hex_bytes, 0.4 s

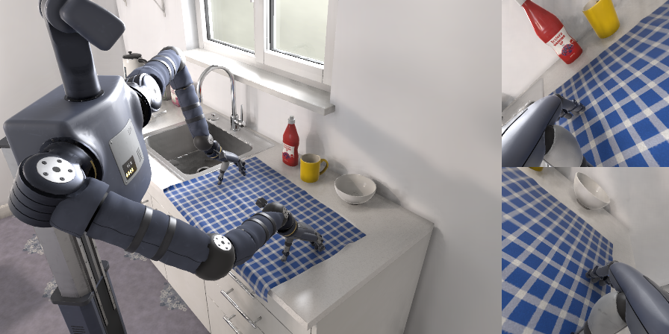R 129 864 902, 0 100 0, 86 0 51, 96, tips 15 -12 123, 21 106 124, 4 106 125, -13 107 122, -28 104 102. L -101 864 1337, 0 100 0, -81 0 -58, 96, tips 15 12 123, 21 -105 125, 4 -106 125, -13 -107 121, -28 -104 102. Camera 1789, -1 52 85, 100 3 0

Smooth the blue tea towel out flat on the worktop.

7D38DC7FA7F880E7A90008008008008008008008008008008008008008008008008367BC8008067FF7BA00080080080080080080080080E7FF800800800800800800
